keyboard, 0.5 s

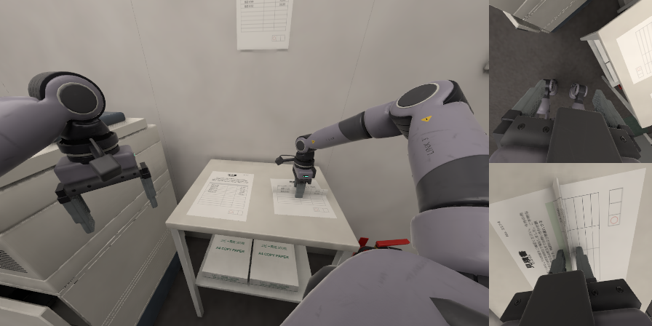R 216 414 522, 1 100 0, -8 0 -100, 23. L -239 235 239, 0 100 0, 80 0 60, 94. Camera 1157, 0 47 88, 100 0 0

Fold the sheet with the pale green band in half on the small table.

R> r9 x17
